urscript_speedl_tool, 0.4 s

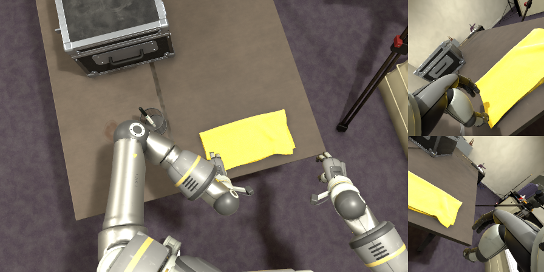R 353 1040 114, -1 100 8, 4 -8 100, 40, tips 13 13 105, 20 66 105, 5 66 105, -9 34 55, -18 33 50. L 33 1097 126, -3 99 11, 26 11 -96, 42, tips 13 -12 104, 20 -66 105, 5 -67 105, -8 -34 55, -18 -33 50. Camera 1181, -1 98 21, 100 1 0

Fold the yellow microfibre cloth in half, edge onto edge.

speedl(in_tool([0.099, 0.148, 0.122, -0.06, 0.04, -0.48]), a=5) # right
rq_move(121) # right
set_thumb([0.000, 0.000, 0.000]) # right
set_index([0.000, 0.000, 0.000]) # right
set_middle([0.000, 0.000, 0.000]) # right
set_ring([0.000, 0.000, 0.000]) # right
set_little([0.000, 0.000, 0.000]) # right
speedl(in_tool([-0.046, 0.005, -0.001, 0.00, 0.00, 0.00]), a=5) # left
rq_move(123) # left
set_thumb([0.000, 0.000, 0.000]) # left
set_index([0.000, 0.000, 0.000]) # left
set_middle([0.000, 0.000, 0.000]) # left
set_ring([0.000, 0.000, 0.000]) # left
set_little([0.000, 0.000, 0.000]) # left
